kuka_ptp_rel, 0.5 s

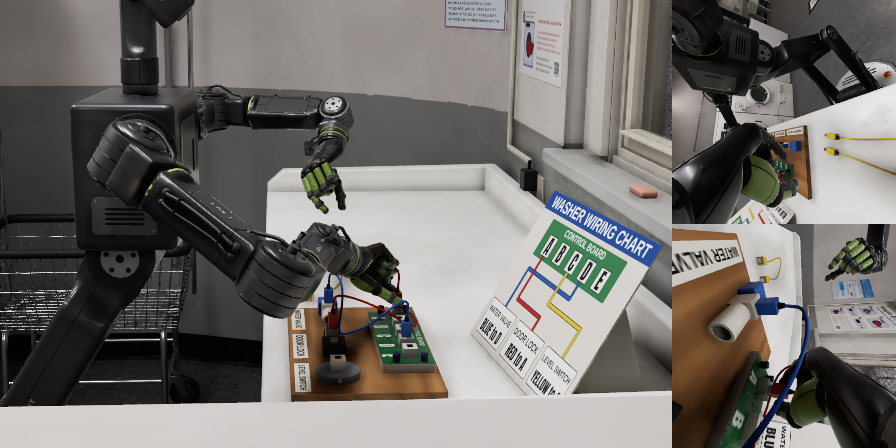R joints 59 35 -89 117 9 -40 6, 462 32 925, 74 11 -67, 0 99 16, 9, tips 11 31 124, 16 66 126, 7 45 63, -10 43 56, -22 42 51. L joints 22 87 -22 108 136 -83 -132, 344 320 1033, 40 -41 -82, 72 69 0, 17, tips 15 -24 125, 15 -70 126, 7 -43 74, -10 -40 66, -22 -39 59. Torso joints 455. Base. Camera 376 -1820 1478, -1 98 -22, 100 1 0

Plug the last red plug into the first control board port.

R: PTP_REL {A1 9.95, A2 -1.18, A3 -4.59, A4 -2.73, A5 18.86, A6 1.67, A7 -3.80}
R: GRIP(18.2)
R: SET_thumb({thumb_x 2.4, thumb_y -2.2, thumb_z 0.6})
R: SET_index({index_x -0.5, index_y 0.8, index_z 0.6})
R: SET_middle({middle_x -0.5, middle_y -1.8, middle_z 9.5})
R: SET_ring({ring_x 0.2, ring_y -1.4, ring_z 5.9})
R: SET_little({little_x 0.3, little_y -2.9, little_z 8.0})
L: PTP_REL {A1 -0.06, A2 0.09, A3 -0.02, A4 -0.01, A5 0.08, A6 0.05, A7 -0.12}
L: GRIP(17.2)
